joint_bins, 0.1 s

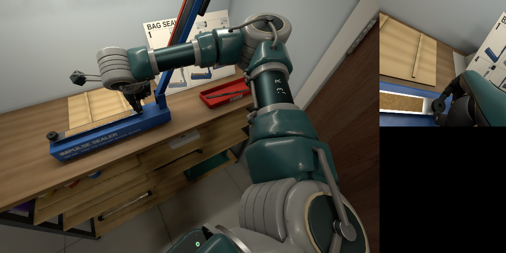R joints 108 46 -105 113 -116 89 -80, 550 -159 99, 0 1 -100, 84 -54 -1, 10, tips 14 29 124, 16 65 124, 6 43 67, -10 40 59, -21 40 54. Torso joints 514. Base. Camera 114 -51 471, 51 -40 -77, -62 -79 0

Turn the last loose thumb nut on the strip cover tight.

132 117 123 116 143 140 156 0 128 125 129 127 131 129 128 128 128 128 128 128 128 128 128 127 128 128 128
